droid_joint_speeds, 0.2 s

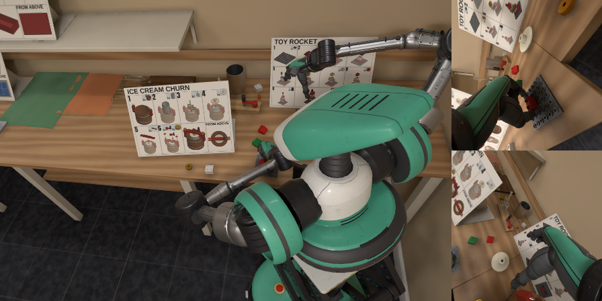R joints -5 125 34 129 93 -59 63, 456 -196 273, 0 0 -100, 100 0 0, 96, tips 15 -12 123, 21 106 124, 4 106 125, -13 107 122, -28 104 102. L joints 63 28 -87 127 10 -94 40, 395 -7 27, 32 36 -88, -74 67 1, 14, tips 15 -26 124, 15 -65 125, 7 -45 63, -10 -43 56, -22 -42 51. Torso joints 206. Base. Camera -219 371 1076, 57 -21 -79, -49 -86 -12

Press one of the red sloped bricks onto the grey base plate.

[-0.01, 0.01, 0.00, -0.01, 0.00, 0.01, 0.00, 0.00, 0.000, 0.000, 0.000, 0.000, 0.000, 0.000, 0.000, 0.000, 0.000, 0.000, 0.000, 0.000, 0.000, 0.000, 0.000, -0.05, 0.02, -0.04, -0.05, -0.07, 0.08, 0.02, 1.00, 0.000, 0.000, 0.000, 0.000, 0.000, 0.000, 0.000, 0.000, 0.000, 0.000, 0.000, 0.000, 0.000, 0.000, 0.000, 0.000, 0.000, 0.000, 0.00]
